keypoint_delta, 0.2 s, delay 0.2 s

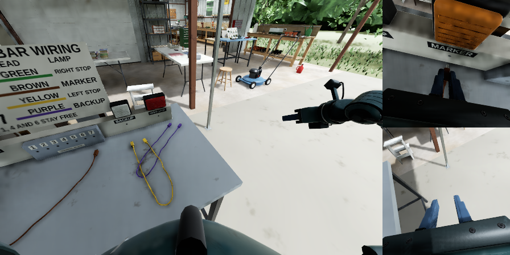R 391 296 413, -10 67 74, 99 0 14, 34. L -763 408 262, -30 77 57, 89 1 46, 12. Base. Head 0 40. Camera 473, 0 64 77, 100 0 0

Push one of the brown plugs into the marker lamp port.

R500500500 L499501506490500495511500505 B500500500
